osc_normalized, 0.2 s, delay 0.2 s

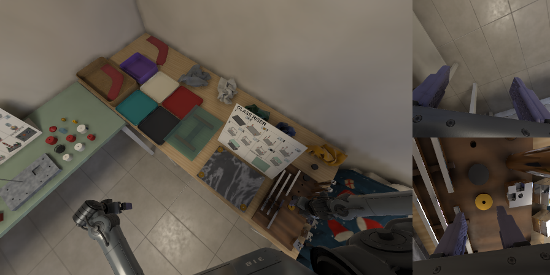R 50 -466 95, 0 0 -100, -82 -57 0, 48. L 304 394 162, 0 0 -100, 0 100 0, 94. Base. Head -17 68. Camera 215 -18 986, 36 -11 -92, -30 -96 0

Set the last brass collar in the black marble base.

[-0.005, -0.006, -0.003, 0.005, 0.003, 0.002, -0.01, 0.000, 0.000, 0.000, 0.000, 0.000, 0.000, -1.00, 0.000, 0.000, 0.000, 0.000, 0.000]
